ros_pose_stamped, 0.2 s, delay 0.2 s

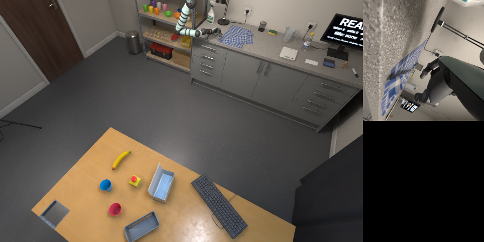R 327 206 139, 97 12 -20, -13 99 0, 24, tips 15 19 124, 23 73 125, 5 43 74, -11 40 66, -27 37 59. Base. Camera 1042 -2018 1442, -30 51 -80, 87 50 0
pose: {position: {x: 0.3272, y: 0.2056, z: 0.1390}, orientation: {x: -0.049, y: 0.772, z: 0.040, w: 0.632}}
gripper: {position: 0.0241}
thumb: {thumb_x: 0.0151, thumb_y: 0.0192, thumb_z: 0.1244}
index: {index_x: 0.0228, index_y: 0.0732, index_z: 0.1251}
middle: {middle_x: 0.0050, middle_y: 0.0433, middle_z: 0.0741}
ring: {ring_x: -0.0113, ring_y: 0.0396, ring_z: 0.0656}
little: {little_x: -0.0270, little_y: 0.0373, little_z: 0.0593}
base: {forward: 0.0000, left: 0.0000, turn_left: 0.000}

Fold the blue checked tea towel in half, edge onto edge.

pose: {position: {x: 0.3796, y: 0.2213, z: 0.1585}, orientation: {x: 0.029, y: 0.843, z: -0.007, w: 0.536}}
gripper: {position: 0.0242}
thumb: {thumb_x: 0.0154, thumb_y: 0.0194, thumb_z: 0.1245}
index: {index_x: 0.0227, index_y: 0.0733, index_z: 0.1251}
middle: {middle_x: 0.0050, middle_y: 0.0435, middle_z: 0.0748}
ring: {ring_x: -0.0116, ring_y: 0.0396, ring_z: 0.0651}
little: {little_x: -0.0275, little_y: 0.0381, little_z: 0.0586}
base: {forward: 0.0002, left: 0.0002, turn_left: 0.000}
